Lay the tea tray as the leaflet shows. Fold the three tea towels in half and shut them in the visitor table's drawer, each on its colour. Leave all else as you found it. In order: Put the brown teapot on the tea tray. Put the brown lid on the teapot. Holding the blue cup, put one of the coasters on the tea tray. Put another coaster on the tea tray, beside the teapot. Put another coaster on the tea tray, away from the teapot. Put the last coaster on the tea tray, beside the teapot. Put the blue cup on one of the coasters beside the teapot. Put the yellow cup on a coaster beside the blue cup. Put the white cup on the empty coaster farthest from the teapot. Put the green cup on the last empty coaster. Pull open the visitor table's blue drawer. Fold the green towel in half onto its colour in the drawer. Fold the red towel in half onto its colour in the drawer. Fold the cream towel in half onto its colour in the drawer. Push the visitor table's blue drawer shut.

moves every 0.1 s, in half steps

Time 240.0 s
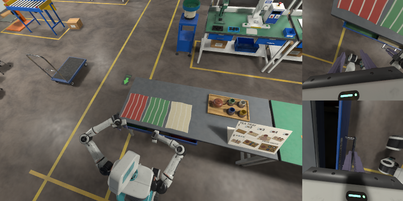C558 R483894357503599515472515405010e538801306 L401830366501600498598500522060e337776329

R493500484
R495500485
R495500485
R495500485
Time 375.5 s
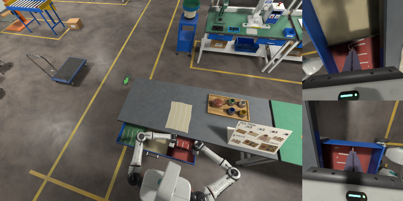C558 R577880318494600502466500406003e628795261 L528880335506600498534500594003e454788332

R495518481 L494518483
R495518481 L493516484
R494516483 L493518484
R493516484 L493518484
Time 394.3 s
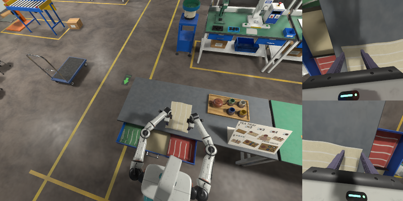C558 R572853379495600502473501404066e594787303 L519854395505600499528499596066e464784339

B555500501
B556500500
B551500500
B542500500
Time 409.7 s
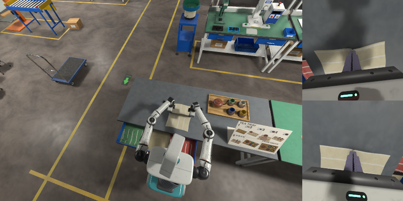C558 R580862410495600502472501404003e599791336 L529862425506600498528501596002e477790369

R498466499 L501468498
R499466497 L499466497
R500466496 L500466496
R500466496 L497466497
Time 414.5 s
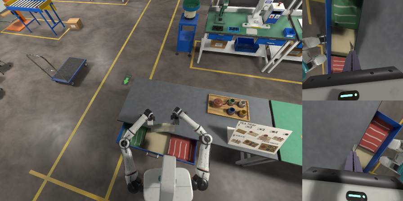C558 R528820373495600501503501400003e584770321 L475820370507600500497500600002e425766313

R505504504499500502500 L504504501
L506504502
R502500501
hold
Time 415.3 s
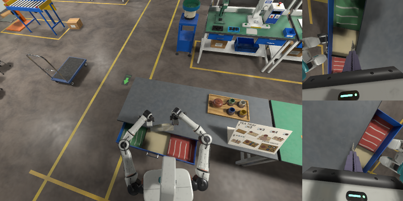C558 R528820372494600500504500400003e584771321 L475820369507600499496501600002e425766312

hold
hold
hold
hold
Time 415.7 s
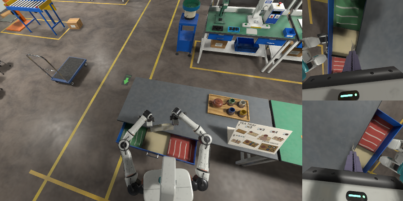C558 R528820372494600500504500400003e584771321 L475820369507600499496501600002e425766312

hold
hold
R497500497500502500500 L497500501500502500500
R494500493500504500500 L492502503500506500500
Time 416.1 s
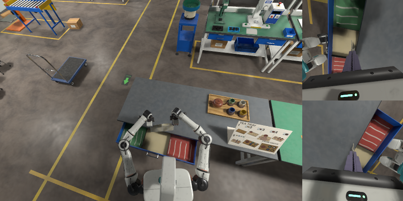C558 R528820372494600500503500400003e584770321 L475820369507600499497501600002e425766312

R489500489500506500500 L487504506500508500500
R483502484500510500500 L483504506500512500500
R480504481500512500500 L477504508502514501500
R478502480500512500500 L474504511502516501500
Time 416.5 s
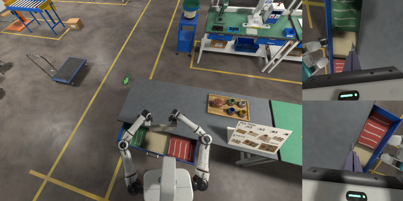C558 R524820369495600501496501400003e584770321 L471821371506600499506500600002e423767312

R478502480499512502500 L476504512500516500500
R479502483499514502500 L478506511500516500500
R481506484498514499500 L484510509502514501500
R480508486498512499500 L486514509501512503500
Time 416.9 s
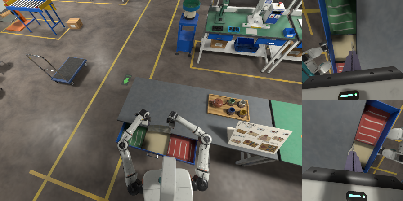C558 R519821365494600501486500401003e583770321 L466823373507600499518500598002e422768312

R483512489500512500500 L487518510499512502500
R487516490500512500500 L491520512500510500500
R486518492500510500500 L491518512502508501500
R484518491500510500500 L490518509502508501500
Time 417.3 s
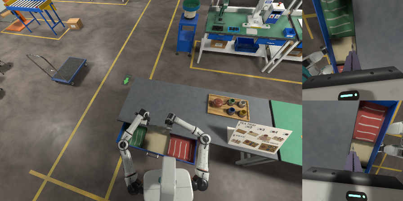C558 R516824363495600502477500403003e581771322 L464827376506600499525500597002e423771313

R488520493500508500500 L495520507500506500500
R491522494500506500500 L498522506
R494524498499504502500 L501522503500502500500
R498526499 L500524500
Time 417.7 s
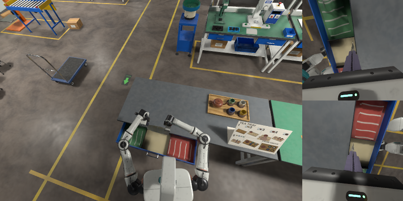C558 R513829362494600502472500404003e581773322 L463831377506600498528500596002e422773313

R502528501 L499526502
R502530501 L500526504
R502528501 L501524503
R502528501 L502524501
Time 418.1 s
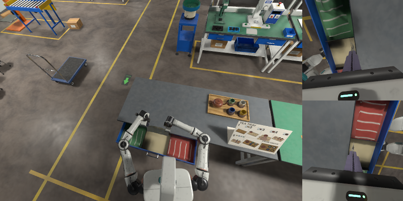C558 R514836362494600501472500404003e582776323 L463837377506600498528500596002e422776314

R501528503 L500526500
R500526504 L499528502
R500524506 L499526502
R500524506 L499522502
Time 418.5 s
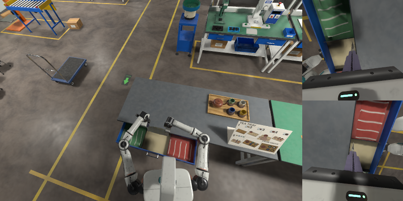C558 R514842363494600501472500404003e582779323 L463843377506600498528500596002e421779314

R501522503 L499520502
R500518500 L499518502
R500518500 L499518502
R502518501 L500518500
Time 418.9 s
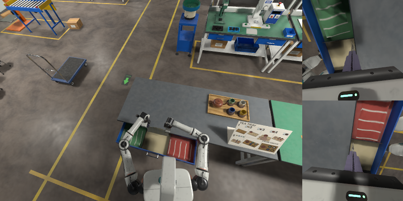C558 R514846363494600501472500404003e583781324 L463847378506600498528500596002e421781314

R502518501 L502518501
R502518501 L501516503
R500516500 L501512503
R498514499 L500510500
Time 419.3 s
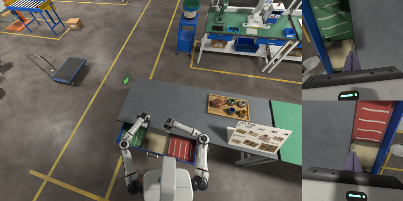C558 R514850363494600501472500404003e583783324 L463851378506600498528500596002e421783315

R498510499 L501508498
hold
R500502500 L500502500
hold
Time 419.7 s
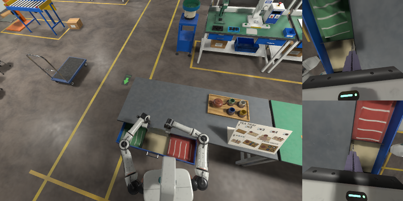C558 R514852363494600502472500404003e583784324 L463852378506600498528500596002e421783315

hold
hold
hold
hold
L499500502
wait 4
R500502500
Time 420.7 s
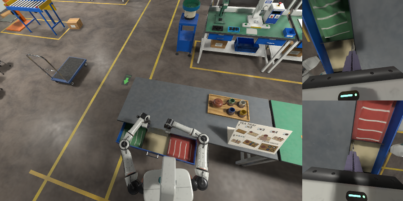C558 R514852363494600501472500404003e583784324 L463852378506600498528500596002e421783315

R500504500 L500502500
R499506497 L501506498
R500510496 L499510497
R500512496 L497512497
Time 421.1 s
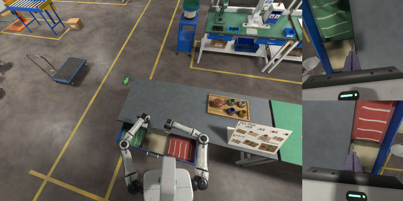C558 R514853363494600502473500404003e583785324 L463853378506600498528500596002e421784315

R499512497 L497512497
R499512497 L498512499
R499512497 L498512499
R500512496 L499512497
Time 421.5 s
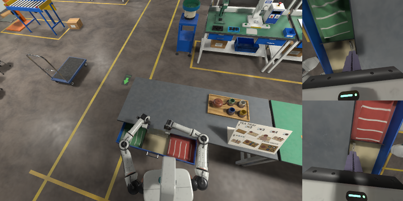C558 R514856362494600501472500404003e583786324 L463856377506600498528500596002e420785315

R500512496 L498512495
R500514496 L498514495
R500514494 L498514495
R499514493 L499514493
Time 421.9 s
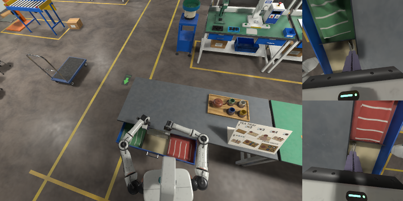C558 R514859361494600502473500404003e584787324 L462859376506600498528500596002e419786314

R496514494 L499514493
R497516492 L497516490
R496516490 L496516488
R497518486 L498518484
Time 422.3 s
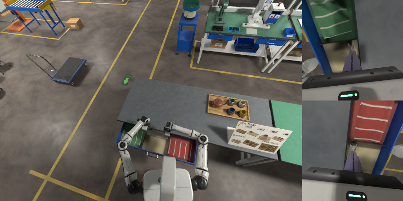C558 R513862359494600501472500404003e584789324 L462863374506600498528500596002e416788313

R495518485 L496518483
R493518484 L496518483
R494518483 L496518483
R497518481 L494518483
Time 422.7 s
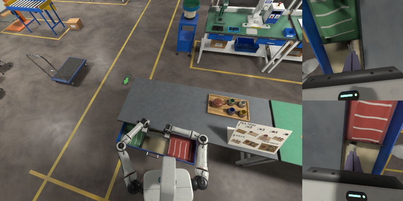C558 R512866355494600502472500404003e584791324 L461867370506600498528500596002e413789312

R497518481 L494516483
R497520481e500500500 L496516483e486498492
R497520481 L495518481
R494518483 L495518481
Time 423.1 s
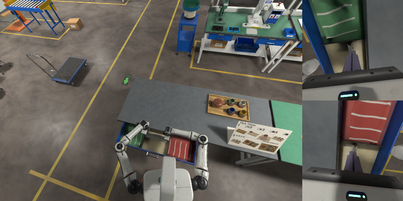C558 R511871351494600502472500404003e584791324 L460870366506600499528500596002e410789310

R494518483 L494518483
R494518483 L494518483
R495518481 L496518483
R494518483 L497518486
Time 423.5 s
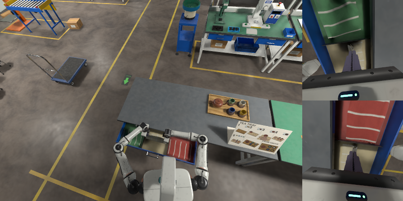C558 R510875347494600501473500404003e584793324 L459875363506600498528500596002e407791309

R494516487 L497514486
R497510490 L496510488
R499506493 L499506493
L499504497
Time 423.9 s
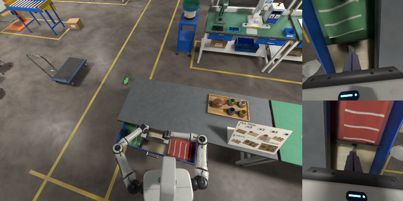C558 R509877345494600502472500404003e584795324 L458877360506600498528500596002e405792308

hold
hold
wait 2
R499502497 L500502500
R498504495 L499506497
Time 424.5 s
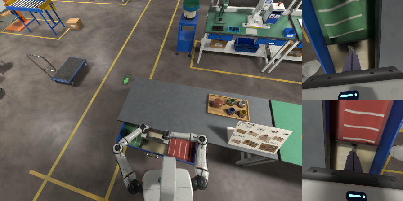C558 R509878344494600501472500404003e584795324 L458878360506600498528500596002e405792308

R497508492 L497510490
R496512490 L496514483
R497516486 L495516481500498500500
R498516484 L494518483
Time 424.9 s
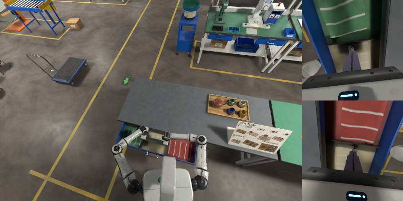C558 R508881342494600501472500404003e583796324 L457881356506600499527500596002e403793307

R498518484500498500500 L494518483
R496518483 L494516483
R494518483 L495516481500498500500
R493518484500498500500 L497516481
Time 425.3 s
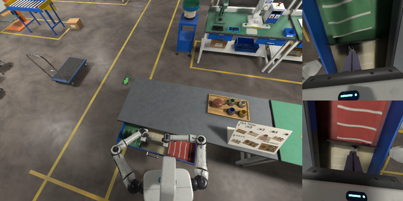C558 R507885338494600501474500404003e583798324 L456885352506600499526500596002e400794305

R494516487 L496516483
R496514488 L495516485498498499500
R499514487500500500500 L497516486
R499514487500498500500 L497514486
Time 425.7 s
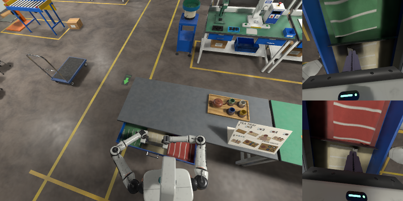C558 R506888335494600502475500403003e582800324 L455888349506600498525501597002e399796304

R496514488 L497512486
R496514488500498500500 L496512488500498500500
R496512488 L496514488
R496510490 L496514488
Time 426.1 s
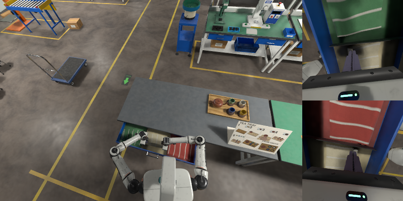C558 R505891332494600502476500403003e581802324 L454891346506600498525500597002e397797302

R495510491 L494512487
R497510492500498500500 L496510488500498500500
R497508490 L496508488
R497508490 L496508488
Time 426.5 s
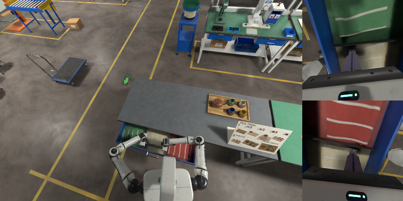C558 R505893330494600501477500403003e581803324 L453893343506600498524500597002e396798301

R497508490 L496508490
R497508492 L495508491
R499506493500498500500 L496506494
L497504497500498500500
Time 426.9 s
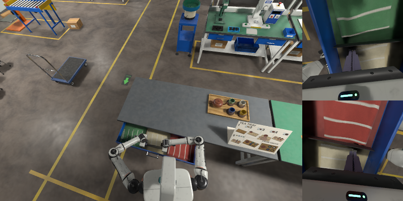C558 R504894329494600501478500403003e580804324 L452895342506600498523500597002e395799300

R501500498 L499502497
hold
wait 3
R500500500500500500517 L502500501500500500517
hold
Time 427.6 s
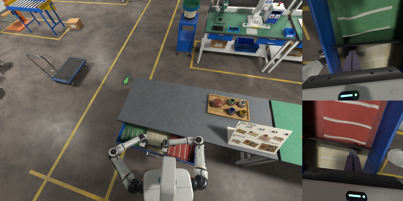C558 R504894329494600501478500403003e580804324 L453895342506600498523500597002e395799300

L500500500
hold
hold
hold
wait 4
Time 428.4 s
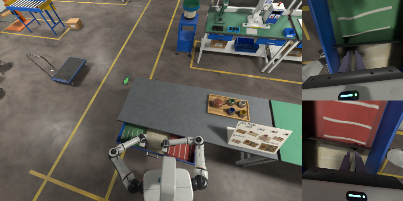C558 R504894329494600501478500403020e580804324 L452895342506600498523500597019e395799300

R501498498 L499498497
R501496498 L499494497500500500504
R499492497 L498492495
R496490494500500500505 L499490493
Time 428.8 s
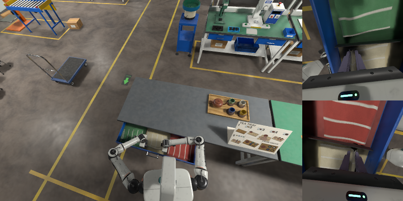C558 R504893328494600501478500403020e580804324 L452894341506600498523500597019e394798299

R497486490 L499486493
R497484490 L499482493e493486495
R499482493 L497482490e493484495
R499482493500500500497 L497482490
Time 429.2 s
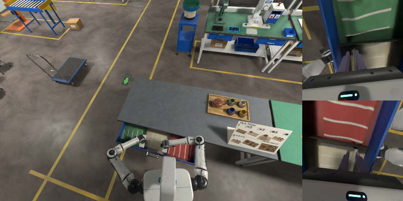C558 R504889326494600502478500403025e580802324 L452890339506600498523500597023e392796298

R500478494 L498480495500502500500
R500474496500502500500 L498476495
R500472496 L498472495500500500503
R503470493 L499468497
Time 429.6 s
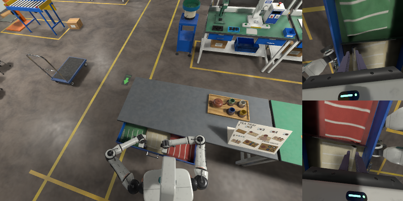C558 R504883325494600502477500403022e581799324 L451884338506600499523500597023e390793297

R502464494 L500464500
R501458498 L501458503500502500500
R502458501 L500458504500502500503
R502462501500502500500 L497462503499502502495
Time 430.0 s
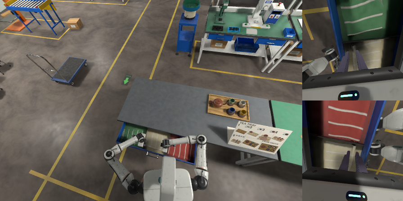C558 R504874324494600502477500403022e582794324 L451875338506600499524500597026e390790295

R502472501 L499470502
R500480500 L499480502
R499490502 L499490502
hold
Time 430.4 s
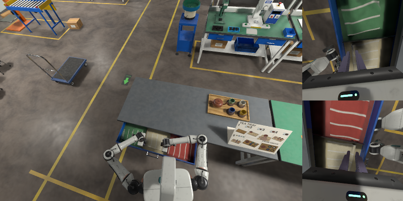C558 R504871325494600502476500403022e583792324 L451871339506600499525500597021e389788295

R500500500
hold
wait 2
L501506503
L502510505500500500494
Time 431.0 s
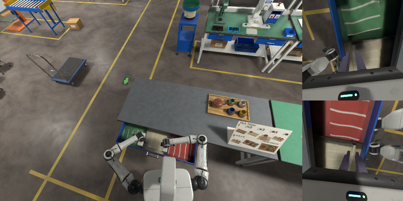C558 R504871325494600502476500403022e583792324 L451872339506600498525500597021e390788295

L503518510499502502500
L505524515501502503493
L507530520501502503500
L507534520503504503494
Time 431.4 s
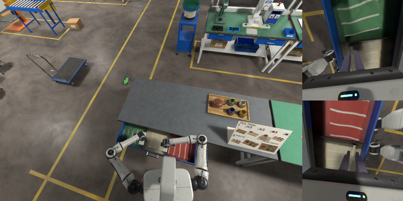C558 R504871325494600502476500403022e583792324 L452878343504600498526501596007e393790299

L508536518503504503500e522510520
L506534517501502503500e521508517
L504530512501502503500
L500528504
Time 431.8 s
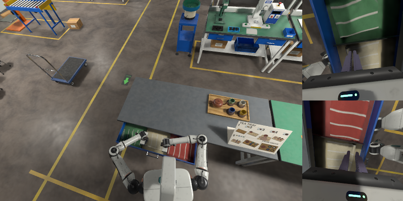C558 R504871325494600502476500403022e583792324 L453885346501600499528501596007e397793302

L498526499
L498526495500500500503
L497522492500500500503
L497518490502500501503
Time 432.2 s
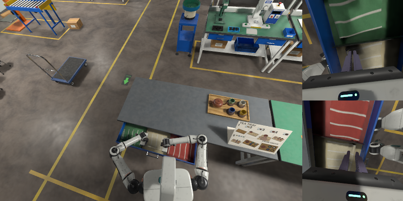C558 R504871325494600502476500403022e583792324 L453890344501600499528500596007e397795302

L496516488502500501503
L497512486500500500503
L495510485500500500497
L495508485
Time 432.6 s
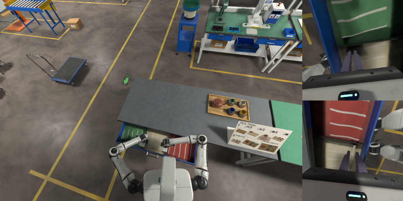C558 R504871325494600502476500403022e583792324 L452893341501600500528500596010e396796301

L497506486
L497506486
L496506488
L496506490
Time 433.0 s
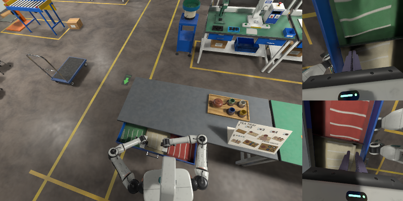C558 R504871325494600502476500403022e583792324 L451894338501600500528500596004e394797300

L497504492
L499502493
hold
hold
hold
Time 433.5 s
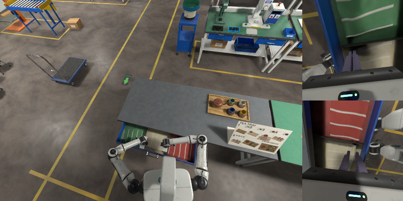C558 R504871325494600502476500403022e583792324 L451895337501600500528500596004e394797299

R503498499 L500496500
R506496496500498500503 L500492500
R514490493500494500500e512486496 L501488498
R519486490500492500506 L501482498
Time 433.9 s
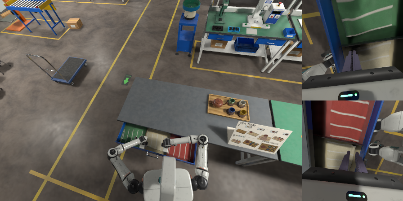C558 R506869323494600502479501402022e584791324 L451893337501600500528500596004e393797299

R523482490500492500500 L501478498
R526480489498490499504 L501474496
R532480489498492499500 L501472496
R536478491501494498506 L503470497
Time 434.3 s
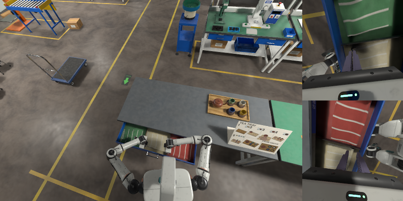C558 R513865321494600501485500401037e591788322 L451887336501600500528500596004e392794298

R544474492501496498500 L504464495
R549470491500498500506 L504458495e499474497
R552470493 L504456495
R554472494498500499506 L505460493
